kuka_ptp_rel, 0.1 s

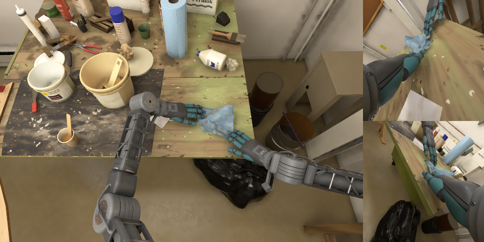R joints 46 33 -77 116 20 -63 44, 452 16 775, 13 0 -99, 77 63 10, 33, tips 56 104 74, 28 147 90, 4 156 99, -17 144 97. L joints 39 37 -30 70 85 -75 -76, 608 271 777, 13 -7 -99, -16 98 -9, 29, tips 56 -104 74, 27 -143 97, 4 -153 102, -18 -145 98. Torso joints 358. Base. Camera 193 232 1587, 46 4 -89, 1 -100 -4

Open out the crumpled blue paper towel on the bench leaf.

R: PTP_REL {A1 -0.46, A2 0.71, A3 -0.06, A4 1.13, A5 -0.49, A6 -0.27, A7 0.33}
R: GRIP(28.1)
R: SET_index({index_x -0.8, index_y -2.1, index_z 2.0})
L: GRIP(14.5)
